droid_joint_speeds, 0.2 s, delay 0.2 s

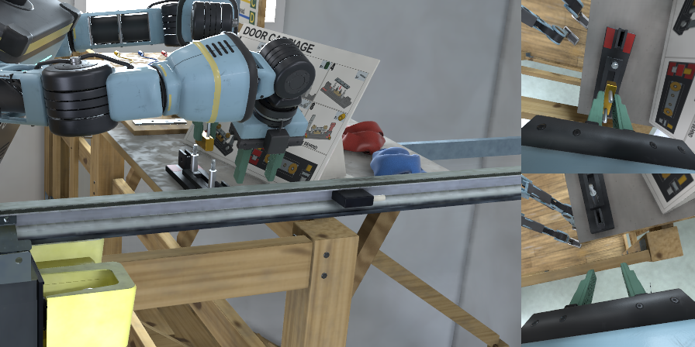R joints 125 32 -90 64 -64 95 -84, 594 -198 108, -18 33 -93, 88 48 0, 45. L joints 124 11 -82 88 97 -100 17, 483 -2 113, 0 0 -100, 88 48 0, 15. Torso joints 410. Base. Camera 674 -1553 555, -5 95 -31, 99 8 8

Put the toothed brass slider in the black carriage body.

[0.00, 0.00, 0.00, 0.01, 0.00, 0.00, 0.00, 0.59, -0.19, 0.04, -0.10, 0.07, -0.18, 0.14, 0.01, 1.00, 0.000, 0.000, 0.000, 0.00]
